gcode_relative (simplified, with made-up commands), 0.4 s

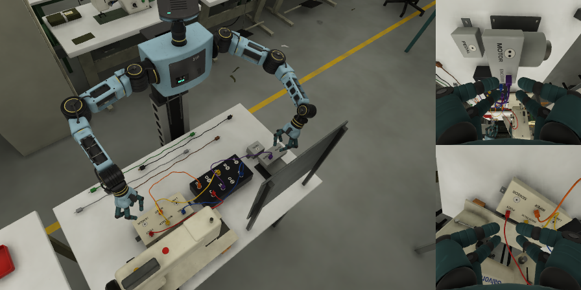R 476 -523 216, 32 2 -95, -48 86 -15, 20, tips 19 -19 109, 19 18 108, -19 21 131, -19 -21 131. L 593 217 192, 2 -49 -87, 100 1 1, 24, tips 19 20 109, 19 -20 109, -19 -21 131, -19 21 131. Base. Camera 954 -541 1306, -41 38 -83, 61 79 6

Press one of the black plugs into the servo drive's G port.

T1 G91 G1 X-46.3 Y2.2 Z2.3 A-9.4 B7.2 C6.0 S20.7
T2 G91 G1 X-18.2 Y38.0 Z34.4 A0.0 B0.0 C0.0 S23.4
